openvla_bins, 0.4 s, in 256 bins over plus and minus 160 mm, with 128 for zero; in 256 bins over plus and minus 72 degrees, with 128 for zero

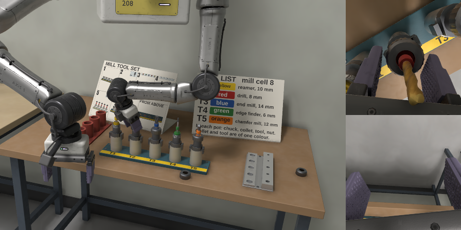R -260 150 905, -6 93 37, -100 -5 -4, 94. L -158 41 1448, 27 77 58, 59 34 -73, 50. Base. Camera 736, 6 -92 -38

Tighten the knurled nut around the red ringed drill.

128 128 128 128 128 128 255 130 129 126 130 92 113 136 128 128 128
